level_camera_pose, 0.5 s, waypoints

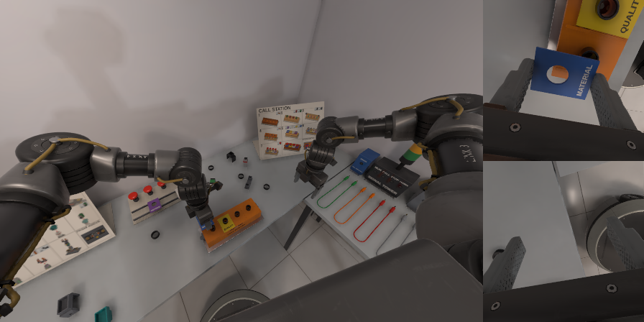R 275 588 422, 0 100 0, 53 -1 -85, 89. L -140 600 286, 0 100 1, 53 1 -85, 63. Base. Camera 1460, 0 71 70, 100 0 0
R569647355500600500553499415089 L465650321500600501553501415063 B500500500

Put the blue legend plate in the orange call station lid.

L473655316500600501552501415053
